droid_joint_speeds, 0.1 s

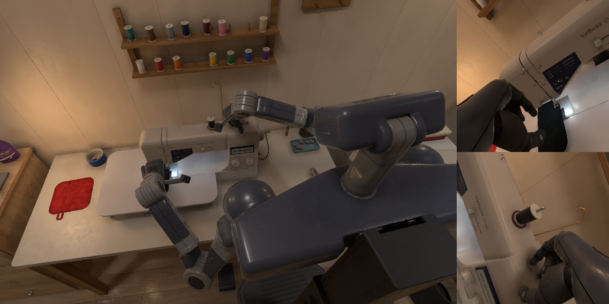R joints -19 87 -61 68 37 -104 40, 496 145 1057, 7 -28 -96, 91 41 -5, 22, tips 15 21 124, 15 73 126, 6 44 74, -10 40 66, -21 39 60. L joints 95 34 -43 115 56 -85 -19, 400 455 972, 31 2 -95, -95 -6 -31, 12, tips 15 -28 125, 15 -66 126, 6 -44 74, -10 -40 66, -22 -39 60. Torso joints 542. Base. Camera -184 306 1749, 63 -11 -77, -22 -97 -4

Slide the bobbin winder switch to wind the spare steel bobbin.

[0.00, 0.00, 0.00, 0.00, 0.00, 0.00, 0.00, 0.78, 0.000, 0.000, 0.000, -0.010, -0.012, -0.006, 0.000, 0.000, 0.000, 0.000, 0.000, 0.000, 0.000, 0.000, 0.000, 0.00, 0.00, 0.00, 0.00, 0.00, 0.00, 0.00, 0.87, 0.000, 0.000, 0.000, 0.000, 0.000, 0.000, 0.000, 0.000, 0.000, 0.000, 0.000, 0.000, 0.000, 0.000, 0.000, 0.000, 0.000, 0.000, 0.00]
